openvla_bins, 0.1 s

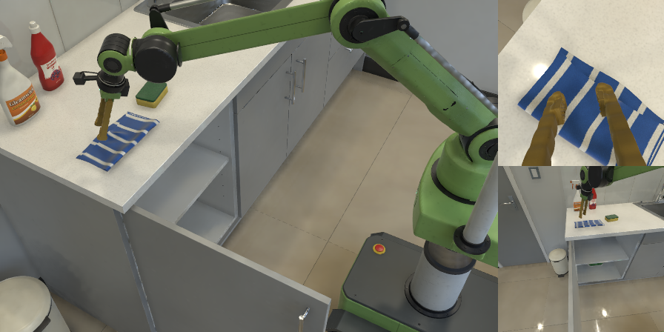R -398 -102 1410, -34 63 70, -29 -78 56, 36. Camera 1925, -1 -70 -72

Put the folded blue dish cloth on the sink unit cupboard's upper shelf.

128 132 123 125 137 153 95
